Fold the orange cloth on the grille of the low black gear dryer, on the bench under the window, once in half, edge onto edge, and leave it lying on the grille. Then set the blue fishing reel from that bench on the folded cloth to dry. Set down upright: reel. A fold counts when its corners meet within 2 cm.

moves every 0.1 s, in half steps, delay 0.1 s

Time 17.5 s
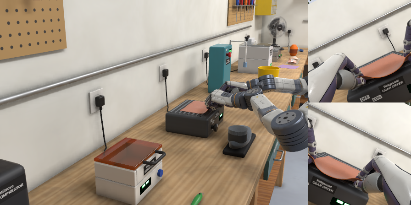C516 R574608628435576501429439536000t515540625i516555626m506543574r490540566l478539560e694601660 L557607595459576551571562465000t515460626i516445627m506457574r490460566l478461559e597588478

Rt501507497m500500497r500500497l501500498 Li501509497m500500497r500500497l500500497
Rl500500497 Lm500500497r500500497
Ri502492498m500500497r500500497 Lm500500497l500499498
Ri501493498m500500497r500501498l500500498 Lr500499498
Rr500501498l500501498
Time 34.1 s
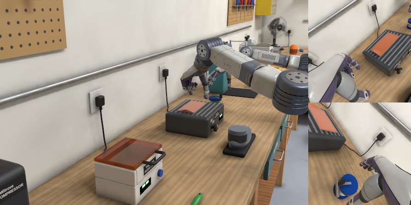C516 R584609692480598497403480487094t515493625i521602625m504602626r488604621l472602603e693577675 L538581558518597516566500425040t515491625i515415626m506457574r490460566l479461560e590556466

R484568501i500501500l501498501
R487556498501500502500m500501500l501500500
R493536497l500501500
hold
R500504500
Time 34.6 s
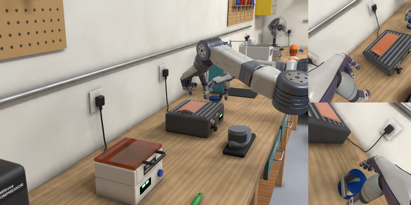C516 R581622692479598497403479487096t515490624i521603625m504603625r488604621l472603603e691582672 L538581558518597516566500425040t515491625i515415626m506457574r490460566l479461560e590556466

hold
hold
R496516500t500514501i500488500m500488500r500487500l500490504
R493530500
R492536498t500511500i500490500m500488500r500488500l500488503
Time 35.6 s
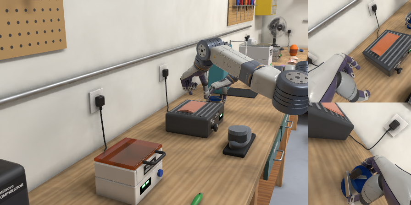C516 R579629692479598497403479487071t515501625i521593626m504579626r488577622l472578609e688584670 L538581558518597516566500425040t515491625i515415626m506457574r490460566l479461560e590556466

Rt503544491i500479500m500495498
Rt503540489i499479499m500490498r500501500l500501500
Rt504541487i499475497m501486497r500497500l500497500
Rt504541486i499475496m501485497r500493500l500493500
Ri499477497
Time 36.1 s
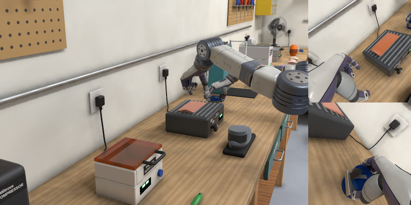C516 R580629692480598497403480487051t515515625i521583625m504578625r488580622l472582609e689584670 L538581558518597516566500425040t515491625i515415626m506457574r490460566l479461560e590556466

Rt504542486i499480498
hold
Rt504540487i499482499m501488498
Rt504539488
Rt503538489i499483499
Rt503537489
R499498498t503536490m500489498
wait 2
R499480498t503535490i499484499
R499458498
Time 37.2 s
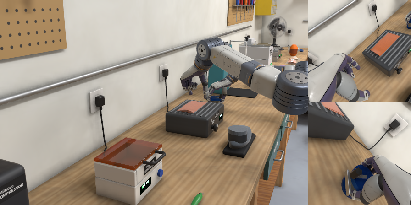C516 R579629692480598497403479487051t515515624i522584625m504578625r488577621l472579609e688584670 L538581558518597516566500425040t515491625i515415626m506457574r490460566l479461560e590556466

R498426497
R496406490
R490394480e499458517
R486398471e492458514
R481414462e486466508
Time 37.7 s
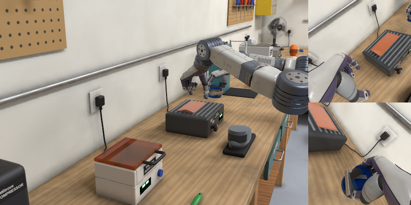C516 R578607689479598498403479487051t515515624i522584625m504578625r488577621l472579609e688576674 L538581558518597516566500425040t515491625i515415626m506457574r490460566l479461560e590556466

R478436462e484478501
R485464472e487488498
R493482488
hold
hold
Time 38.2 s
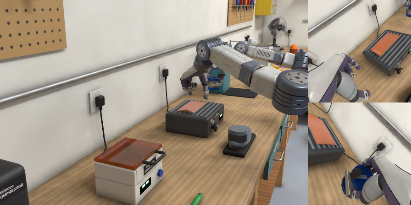C516 R575599683479598498403479487051t515515624i522584625m504578625r488577621l472579609e686573674 L538581558518597516566500425040t515491625i515415626m506457574r490460566l479461560e590556466

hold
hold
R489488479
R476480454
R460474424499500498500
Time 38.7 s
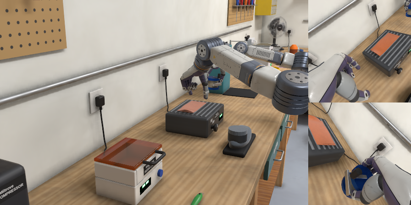C516 R573598680479598497403479487051t515515624i522584625m504578625r488577621l472579609e684573673 L538581558518597516566500425040t515491625i515415626m506457574r490460566l479461560e590556466

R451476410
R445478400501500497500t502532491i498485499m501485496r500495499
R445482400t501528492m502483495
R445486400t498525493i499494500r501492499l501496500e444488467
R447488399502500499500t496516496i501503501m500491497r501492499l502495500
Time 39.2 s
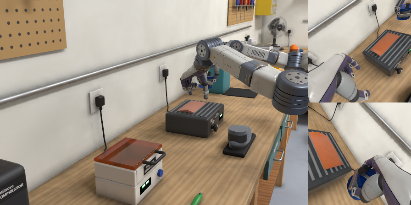C516 R560594657481598497403481487035t520525623i519573625m505577625r487578621l471580609e671571666 L538581558518597516566500425040t515491625i515415626m506457574r490460566l479461560e590556466

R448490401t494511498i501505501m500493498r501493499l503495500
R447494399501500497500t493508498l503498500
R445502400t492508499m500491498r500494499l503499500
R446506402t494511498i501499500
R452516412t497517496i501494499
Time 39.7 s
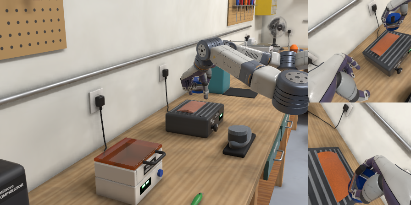C516 R546594633483598497402483487041t514521624i520581626m505571623r487574621l472580609e657570654 L538581558518597516566500425040t515491625i515415626m506457574r490460566l479461560e590556466

R461524426t500520495i501490499m499500500r501500500l503496500
R476536449t505525493i500485498m500493499r500498500l499498500
R488548472501500497500t503486504i500499501m500503502r500501501
R495554489t503476506
R497504502500500500500t504472507m500502502
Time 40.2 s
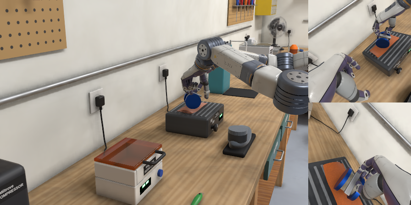C516 R541596621481598498403481487021t512537619i521573626m504573625r488574622l472576609e651570645 L539581558518597516566500425040t515491625i515415626m506457574r490460566l479461560e590556467

Rt505470506
Rt505476503m499500500
Rm500499499
Rt502499500
Rt501503500
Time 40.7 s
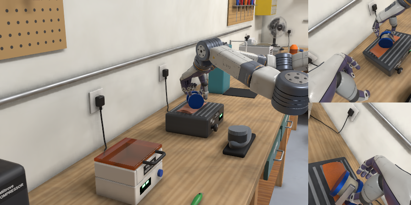C516 R540596622481598498403481487052t517506625i521573626m504573625r488574622l472576609e651570646 L538582558518597516566500425040t515491625i515415626m506457574r490460566l479461560e590556466

Rt500506500
Rt499508500
Rt499509499
Rt499509499
Rt499509499
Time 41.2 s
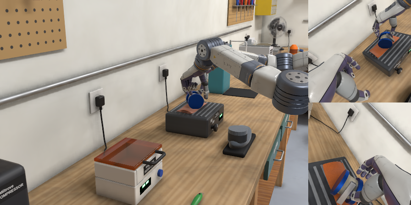C516 R540596622481598498403481487043t516515625i521573626m504573625r488574622l472576609e651570646 L538581558518597516566500425040t515491625i515415626m506457574r490460566l479461560e590556466

Rt499508499
hold
Rt500505500
Rt500504500
hold
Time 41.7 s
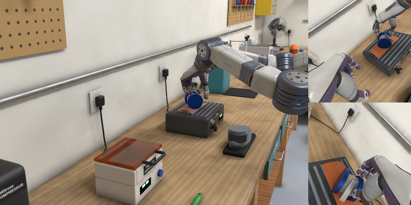C516 R540596622481598498403481487037t515522624i521573626m504573625r488574622l472576609e651570646 L538581558518597516566500425040t515491625i515415626m506457574r490460566l479461560e590556466

Rt500502500
Rt500494500i500507499m500508500r500507500l500507500
Rt500479500i500519499m500520500r500519500l501514500
Rt500467498i500524500m500524501r500526500l500521496
Rt500469497m500520500
Rt500476494r500510499l500510496
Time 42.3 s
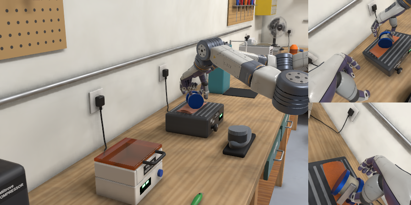C516 R540597622481598498403481487074t515503625i521592626m504592626r488593622l472592608e651570646 L538581558518597516566500425040t515491625i515415626m506457574r490460566l479461560e590556466

Rt500488495i500504499
Rt500496498i500503500
Rt501501500
R500498500t500504501
Rt500507502
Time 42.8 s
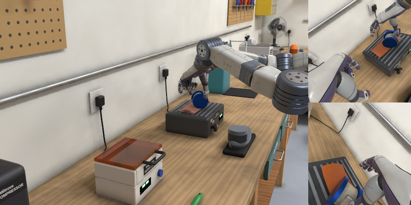C516 R540597622481598498403481487096t516482620i521602625m504602625r488603621l472602604e651571646 L538581558518597516566500425040t515491625i515415626m506457574r490460566l479461560e590556466

R500500500498500497500t500508503
R501502502493500493500t503508503
R503504501487500487500t503507502
R504508502481498481500t503506501
R504508502477498479500t501504501
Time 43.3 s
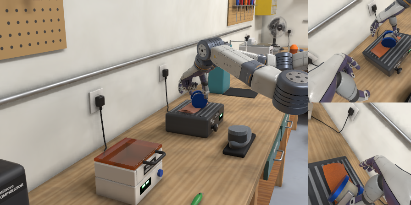C516 R541597622487599492402486488095t517492623i521602625m504602625r488603621l472602604e649569644 L538581558518597516566500425040t515491625i515415626m506457574r490460566l479461560e590556466

R504510502477498479500t502502501
R503510501477500479500t501502501
R504512502476500477500t503501500
R502510503477500479500t504501500
R501510502480498479500
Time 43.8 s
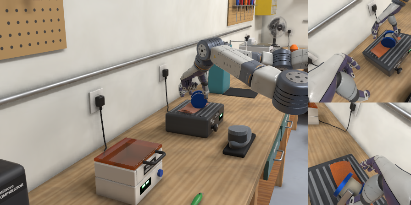C516 R542599622504597475401501488092t516495624i521602625m504602625r488603621l472602604e645565639 L538581558518597516566500425040t515491625i515415626m506457574r490460566l479461560e590556466

R500508500483498484500t501500500
hold
R500502500498500497500
hold
hold
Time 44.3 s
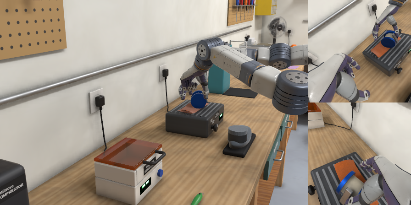C516 R543600622515592464402510486093t518495624i521602625m504602625r488603621l472602604e640557631 L538581558518597516566500425040t515491625i515415626m506457574r490460566l479461560e590556466

hold
R502500503497508499500
R508500505496516500500t499501500
R514504503491524501500
R515508498489528502500t499500500
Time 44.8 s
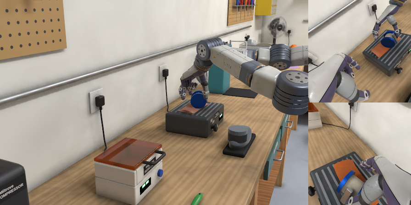C516 R544600622512592462401510492092t518495624i521602625m504602625r488603621l472602604e644563637 L538581558518597516566500425040t515491625i515415626m506457574r490460566l479461560e590556466

R513512499488530500500t498497500
R512514500490530499500t498496500
R507514503491524501500e523526526
R504512502494516501500
R501506502497508499500
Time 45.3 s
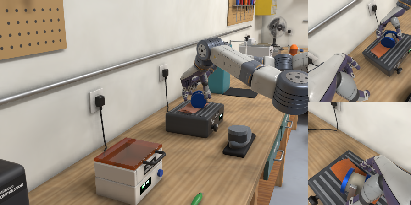C516 R546603622502588453402510514096t516491624i521602625m504602625r488603621l472602604e651572645 L538581558518597516566500425040t515491625i515415626m506457574r490460566l479461560e590556466

hold
hold
hold
hold
hold
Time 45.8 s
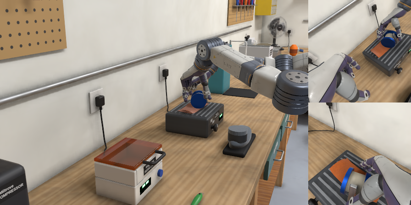C516 R546603622501588452402510516096t516491624i521602625m504602625r488603621l472602604e651572645 L538581558518597516566500425040t515491625i515415626m506457574r490460566l479461560e590556466

hold
R499502503
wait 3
R503500501t499514500i500489500m500488500r500487500l500494503
R504498500
R507498500t500511500i500491499m500489500r500488500
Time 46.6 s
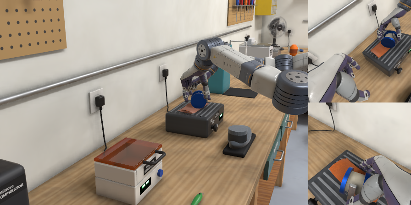C516 R546604622501588452402510516081t515499625i521594626m504595626r488595622l472599605e651573645 L538581558518597516566500425040t515491625i515415626m506457574r490460566l479461560e590556466

R506498499t500495500i500491500m500488500r500488500l500493503
R504500500i500489500m500488500r500499500l500482503
R504498500i500489500m500488500r500502500l500482502
R504498500i500490500m500495500l500488500
R503498498i500495500m500495500
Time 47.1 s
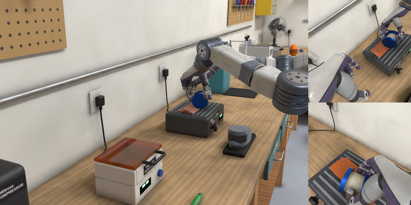C516 R548603622501588452402510516067t515496624i521578626m504577626r488588622l472578609e652573646 L538581558518597516566500425040t515491625i515415626m506457574r490460566l479461560e590556466

Rt500508501i500497499m500498499r500499500
Rt501526501i500490498m500493498r500497500
R501500502t502542497i500482496m500490497r500495500l500496500
Rt502544494i500479494m500488496r500494500
R501500502i499477494m500486496r500494500
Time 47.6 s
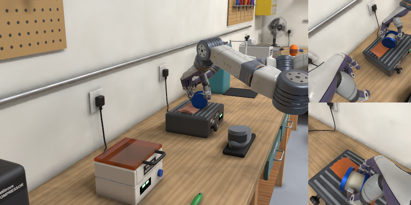C516 R548603622501588452402510516056t516504625i521575625m504575625r488584622l472573609e653574646 L538581558518597516566500425040t515491625i515415626m506457574r490460566l479461560e590556466

Rm500485496r500494500l501498500
hold
Rr500495499
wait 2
R500496500t500542493r501495500
R500490500
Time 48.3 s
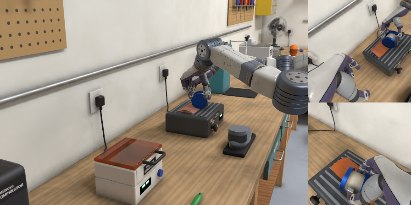C516 R548603622501588452402510516056t516503625i520574625m503574625r487582621l473571609e653574646 L538581558518597516566500425040t515491625i515415626m506457574r490460566l479461560e590556466

R499486498510498501500
R498480497520494502500
R499478491532492502500
R499478491539490502500
R498478489542490502500
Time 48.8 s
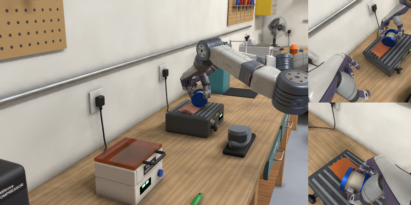C516 R548600622502594466401508514056t516503625i520574625m503574625r487582622l473571609e651570646 L538581558518597516566500425040t515491625i515415626m506457574r490460566l479461560e590556466

R496478490542488502500t499542493
R498480489540488501500
R496482490540490501500
R496484490542490502500
R494486490542490502500
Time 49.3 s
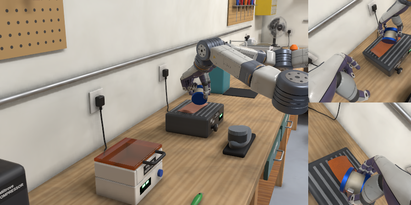C516 R547596621503600500400503507056t515503625i520574625m503574625r487582622l473571609e647564643 L538581558518597516566500425040t515491625i515415626m506457574r490460566l479461560e590556466

R495488492542490502500
R493490493540490501500e484474482
R490494492540488501500e486476481
R489496493542488502500
R489502493542490502500
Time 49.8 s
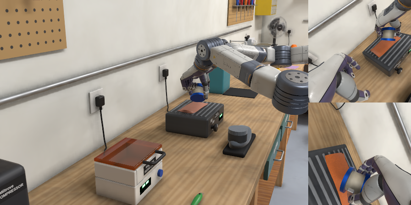C516 R545594621500595531400500499056t515503625i520574625m503574625r487582622l473571609e644559640 L538581558518597516566500425040t515491625i515415626m506457574r490460566l479461560e590556466

R490504492542490502500
R491508494540490501500
R491510494540490501500
R491512494542490502500
R493514493542488502500
